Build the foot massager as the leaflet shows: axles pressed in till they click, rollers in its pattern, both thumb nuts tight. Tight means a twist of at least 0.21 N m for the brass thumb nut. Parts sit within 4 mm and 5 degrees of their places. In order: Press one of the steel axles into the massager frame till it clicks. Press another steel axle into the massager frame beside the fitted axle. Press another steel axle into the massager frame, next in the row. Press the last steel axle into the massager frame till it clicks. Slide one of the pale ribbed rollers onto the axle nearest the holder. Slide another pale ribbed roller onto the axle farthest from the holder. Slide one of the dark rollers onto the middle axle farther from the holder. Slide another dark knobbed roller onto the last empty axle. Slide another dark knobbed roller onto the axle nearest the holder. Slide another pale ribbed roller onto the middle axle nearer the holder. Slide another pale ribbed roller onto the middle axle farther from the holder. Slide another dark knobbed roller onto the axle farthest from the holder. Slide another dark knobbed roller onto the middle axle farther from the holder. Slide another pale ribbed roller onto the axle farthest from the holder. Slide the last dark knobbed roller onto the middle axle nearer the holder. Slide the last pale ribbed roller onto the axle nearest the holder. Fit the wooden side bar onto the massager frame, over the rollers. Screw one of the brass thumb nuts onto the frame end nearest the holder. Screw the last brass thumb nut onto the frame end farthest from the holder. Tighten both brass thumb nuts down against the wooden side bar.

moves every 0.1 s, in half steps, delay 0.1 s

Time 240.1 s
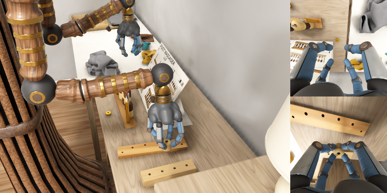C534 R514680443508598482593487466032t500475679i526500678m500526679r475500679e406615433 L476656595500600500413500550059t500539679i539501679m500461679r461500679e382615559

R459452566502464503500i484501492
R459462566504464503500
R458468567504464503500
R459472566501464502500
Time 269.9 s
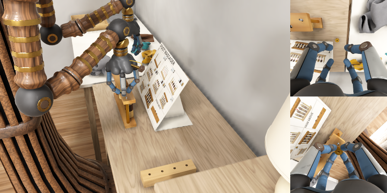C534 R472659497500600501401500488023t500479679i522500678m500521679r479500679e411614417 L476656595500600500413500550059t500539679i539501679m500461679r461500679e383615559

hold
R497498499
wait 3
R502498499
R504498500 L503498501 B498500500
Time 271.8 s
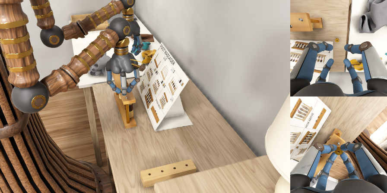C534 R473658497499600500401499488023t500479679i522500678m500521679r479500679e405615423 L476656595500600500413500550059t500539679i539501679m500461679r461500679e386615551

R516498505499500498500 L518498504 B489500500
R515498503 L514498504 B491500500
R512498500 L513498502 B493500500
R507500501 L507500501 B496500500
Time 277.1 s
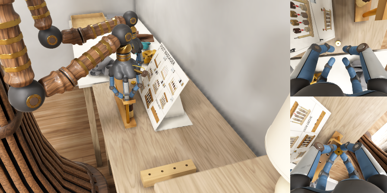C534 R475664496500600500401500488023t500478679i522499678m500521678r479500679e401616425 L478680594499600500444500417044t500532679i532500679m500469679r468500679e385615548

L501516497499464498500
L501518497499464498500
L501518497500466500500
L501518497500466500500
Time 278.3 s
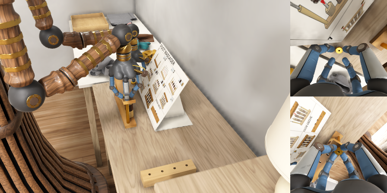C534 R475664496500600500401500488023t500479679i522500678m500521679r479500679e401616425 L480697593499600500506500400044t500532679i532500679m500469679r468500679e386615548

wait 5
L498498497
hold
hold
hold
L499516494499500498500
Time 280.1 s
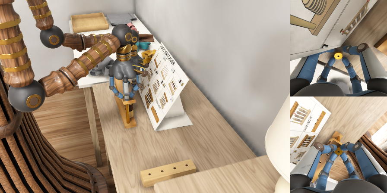C534 R475664496500600500401500488023t500479679i522500678m500521679r479500679e401616425 L480705592500600500505500400044t500532679i532500679m500468679r468500679e387614548

Lt500495500i496500500m500505500r505500500
Lt500495500i496500500m500505500r505500500
Lt500495500i495500500m500505500r505500500
Lt500495500i495500500m500505500r505500500
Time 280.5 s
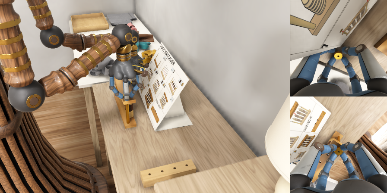C534 R475664496500600500401500488023t500479679i522500678m500521679r479500679e401616425 L479705592500600500505500400035t500527679i528500679m500473679r473500679e387614548

Lt500495500i495500500m500505500r505500500
Lt500495500i495500500m500506500r506500500
Lt500495500i495500500m500501500r501500500
Lt500500499i495500500
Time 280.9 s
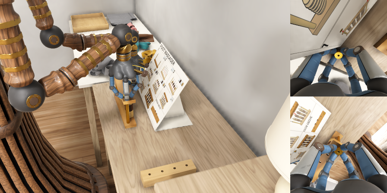C534 R475664496500600500401500488023t500479679i522500678m500521679r479500679e401616425 L479705592500600500505500400026t500522680i523500679m500476680r477500680e387614548

Lt500496498i495500498m500507497r507500497
Lt500491495i488500493m500515493r515500493
Lt500486493i482500489m500522488r523500488
Lt500485492i480500488m500523488r523500487
L497498499i481500489m500522488r522500488
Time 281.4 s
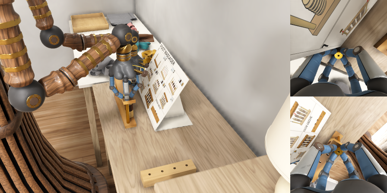C534 R475664496500600500401500488023t500479679i522500678m500521679r479500679e401616425 L480705592500600500505500400024t500521679i521500679m500477679r478500679e387614548

L497482499
L499460498
L497432495500498500500
L494414494500496500500
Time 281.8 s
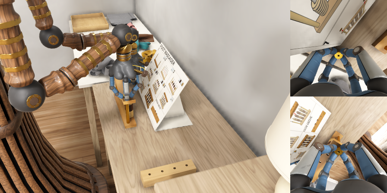C534 R475664496500600500401500488023t500479679i522500678m500521679r479500679e401616425 L479699592500600500505499400023t500520679i521500678m500478679r478500679e385615548

L491404489500490500500
L487402482500486500500
L481408474498478501500
L477418467499472503500
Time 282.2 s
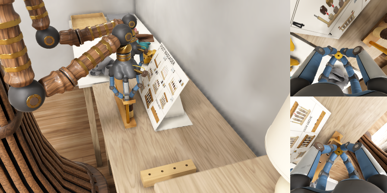C534 R475664496500600500401500488023t500479679i522500678m500521679r479500679e401616425 L478681590501600500512500401023t500520679i521500678m500478679r478500679e381615549

L474434462499468503500
L473450460498466501500
L470464459498466501500e469500515
L471474457498464501500
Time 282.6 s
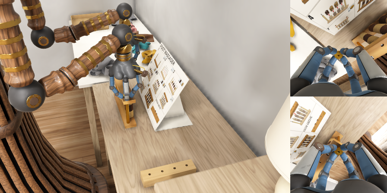C534 R475664496500600500401500488023t500479679i522500678m500521679r479500679e401616425 L472666583501600500535500406023t500520679i521500678m500478679r478500679e374616550

L469480458499464503500
L470486459499464503500
L472490458498466501500
L470490459498466501500
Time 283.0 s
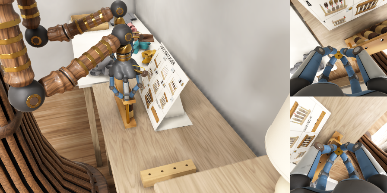C534 R475664496500600500401500488023t500479679i522500678m500521679r479500679e401616425 L465661572500600500561500421023t500520679i521500678m500478679r478500679e364615555

L468490460498466501500
L470490459500466500500
L472490458500466500500
L474490462498468501500
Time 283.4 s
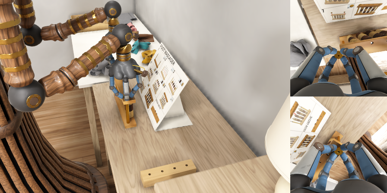C534 R475664496500600500401500488023t500479679i522500678m500521679r479500679e401616425 L460659565501600500578500437023t500520679i521500678m500478679r478500679e359615556

L478492469498472501500
L482494476498478501500m499521489
L487496482500488500500
L494496490500494500500
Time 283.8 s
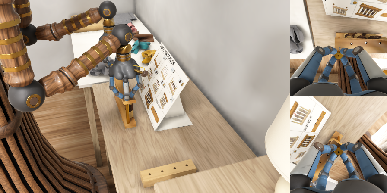C534 R475664496500600500401500488023t500479679i522500678m500521679r479500679e401616425 L455658558500600500590499456023t500520679i521500678m500478679r478500679e354614557

L497498495
hold
L497500499
hold
L499500498
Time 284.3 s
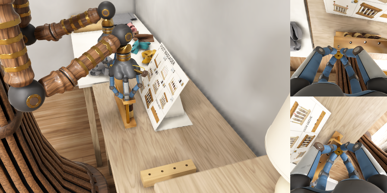C534 R475664496500600500401500488023t500479679i522500678m500521679r479500679e401616425 L454658557500600500591500458023t500520679i521500678m500478679r478500679e353614557

hold
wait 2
L513502502
L526508506
L521510504
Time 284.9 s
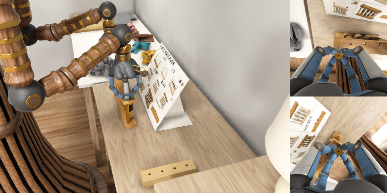C534 R475664496500600500401500488023t500479679i522500678m500521679r479500679e401616425 L457659558500600499591500458023t500520679i521500678m500478679r478500679e356614555

L507510501
L499508498
L497506499
L499504498
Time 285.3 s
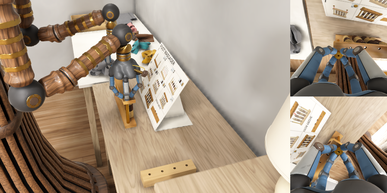C534 R475664496500600500401500488023t500479679i522500678m500521679r479500679e401616425 L458661558500600500591500458023t500520679i521500678m500478679r478500679e357614555

L499504498
L499506498e499500507
L499506498
L498506497
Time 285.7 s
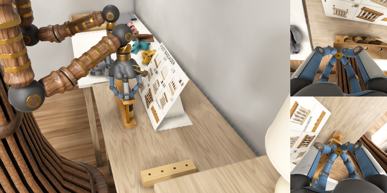C534 R475664496500600500401500488023t500479679i522500678m500521679r479500679e401616425 L458663558500600500591500458023t500520679i521500678m500478679r478500679e357614556

L499508498
hold
hold
hold
R499500498500540500500t499514492i483498491m500484491r520499489 L499500498500534500500t499488493i483501490m500519489r519499490
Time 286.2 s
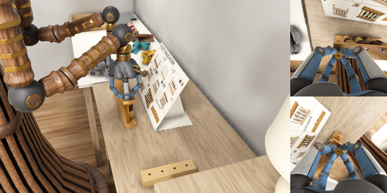C534 R475664495500600500401500488023t500479679i522500678m500521679r479500679e401616425 L458664558500600500591500458023t500520679i521499678m500477679r478500679e356614556

R499500498500582500500t499512493i485498493m500486493r517499491 L499500498500568500500t499490495i485501492m500517492r517499492
R498500497500594500500t499511494i487499494m500487494 L499500498500580500500t499490495i487502493m500516492r516499492
R496500497500596500500t499511494m500488494r515498492 L499500498500580500500t499491496m500515493r515499493e501498518
R496500497500596500500i488499494 L499500498500580500500t499491496i488502494r515499493
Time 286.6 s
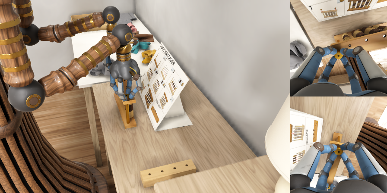C534 R475664496500600500407500536024t500479678i522499679m500522679r479500679e401616426 L458664558500600499567500425023t500520679i521499678m499477679r478500679e357614557

R496500497500594500500t499510495m500489495r515498493 L499500498499580498500t499491495i489501494m501514493r514499493
R496500497500594500500t499510495r514498493 L499500498499580498500t499491495
R496500497501596502500t499510495i489500495 L499500498502582499500t499491495r514498493
R497500499501596502500t499510495 L500500500500580500500t499492496e503498521
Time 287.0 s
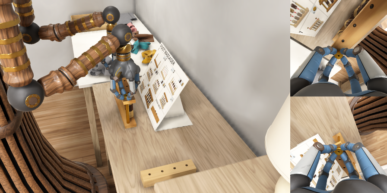C534 R475664495501600500464500593024t500478679i522499679m500522679r479500679e400616426 L458664558499600499503499400024t500521679i521500678m499477679r477500680e357614562

R497500499500594500500t499510495 L500500500500580500500t499491495i490501494
R497500499500594500500 L500500500499580498500t499491495
R497500499501594502500 L500500500499580498500
R497500499501596502500 L500500500500580500500e503496526
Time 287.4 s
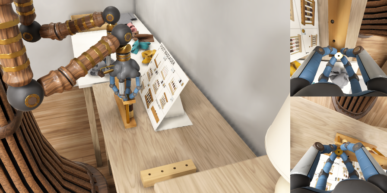C534 R475664495501600500527500596024t500479678i522500679m500522679r479500679e400616426 L458664558499600500451499413024t500521679i521500678m499478679r477500679e357613565

R497500499500596500500 L500500500500580500500
R497500499500594500500 L499500498499580498500
R497500499500594500500 L499500498499580498500e504492535
R497500499500594500500 L502500499502580499500
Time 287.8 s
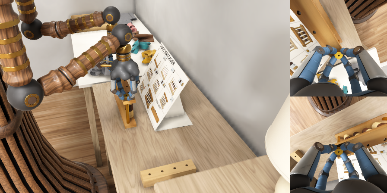C534 R475664495500600500585500553024t500479678i522500679m500522679r479500679e399616427 L458664558499600500410499457024t500521679i521500678m500478679r478500679e357612571

R497500499502594499500 L502500499500580500500
R499500498502596499500 L499498498499580498500t499491495i490500495m500512494e506486547
R499500498501596502500 L499498498499580498500
R499500498501594502500m499489495 L499500498499580498500e513480555
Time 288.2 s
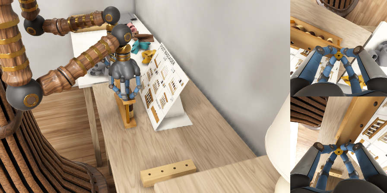C534 R475664495501600500598499482024t500479678i522500679m500522679r479500679e399616428 L458664558499600501402499518024t500521679i521501678m500478679r478500679e358610580

R499500498502594499500 L499500498500580500500
R499500498502596499500 L499498498500580500500e519472563
R499500498500596500500 L499498498497580499500
R499500498500596500500 L499500498497580499500
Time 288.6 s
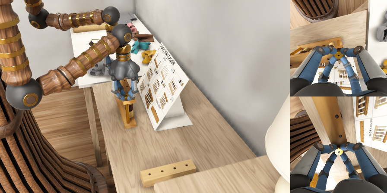C534 R475664495500600500561500421024t500479678i522500679m500522679r479500679e398616428 L458664558500600501431499572024t500521679i522501678m500478679r478500679e361605593

R499500498500594500500 L501498497500580500500t499491496m499512494r513500493e531464567
R499500498502594499500 L501498497500580500500
R499500498502596499500 L499500498500580500500
R498500497500596500500 L498498497499578498500e526468545
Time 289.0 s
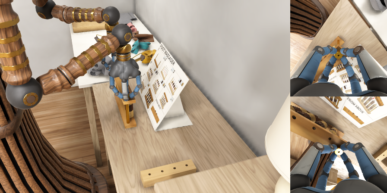C534 R475664496500600500492500400024t500479678i522500679m500522679r479500679e398616429 L458664558500600501486499599024t500521679i522501678m500478679r478501679e368596608

R498500497500570500500t499509495i489500494m499488494 L498498497497558499500e509488516
L498498497498524501500
R498500497502506499500 L498498497500504500500
hold
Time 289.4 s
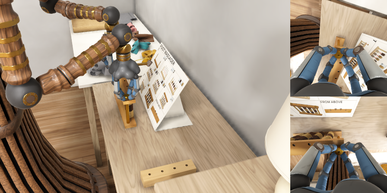C534 R475664496500600500445500416024t500478678i522500679m500522679r479500679e397616429 L458664558500600500527500596024t500521679i522501678m500478679r478501679e371592614

Rt499508496i489500495m499489495r513499493 Lr512499494
R499498498t500504498i495500498m499495498r506499497 Lt500496498i495500498m500506498r506500498e498506492
Rt500500499i501500500m500501500r500501500 Lt500501500i501500500m500499500r500501500e493512483
R499494498t500499500r499500500 L498494497r499500500e491514480
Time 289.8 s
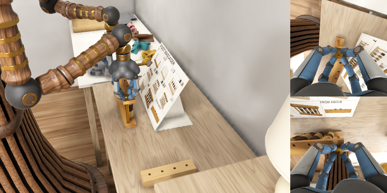C534 R475664496500600500445500416024t500478679i523500679m500522679r479500679e397616429 L458664558500600500527500596024t500522679i522501678m500478679r478501679e370593613

R499488498500498500500t500499500i501500500m500501500r499500500 L499488498t500501500i501500500m500498500r498500500e491514480
R499488498500474500500t500498500i502500500m500502500r498500500 L499488498500480500500t500501499i502500499m500498499r498499499e486522467
R498494497500438500500t500497500i503500500m500503500r497500500 L499494498500448500500t500503500i503500500m500497500r497500500e478534448
R498500497500414500500t500492500i508500500m500508500r491500500 L498498497500428500500t500508500i508500500m500492500r492500500
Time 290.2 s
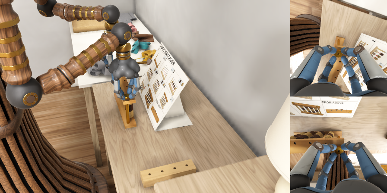C534 R475662496500600500452500412028t500476679i524500679m500524679r477500680e398616429 L458662558500600500521500598028t500524679i524501678m500476679r476501679e367596608

R498500497500408500500r492500499 L498500497503424501500r493500500e483530445
R499500498500408500500 L499500498503424501500e490524453
R499500498500408500500i502500500 L499500498502424499500i502499501r498499500
R499498498500408500500m500501499 L499498498500424500500
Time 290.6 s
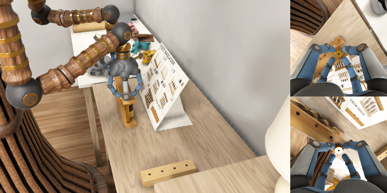C534 R475662495500600500519500402043t500469679i532500679m500531679r469500679e398616429 L458662558500600500465500594043t500531679i531501678m500469679r469501679e362603596

R499498498500408500500 L498498497501426502500e490524441
R499500498500408500500 L499498498501426502500
R499500498500408500500 L499498498503424501500
R499498498500408500500 L499498498502424499500
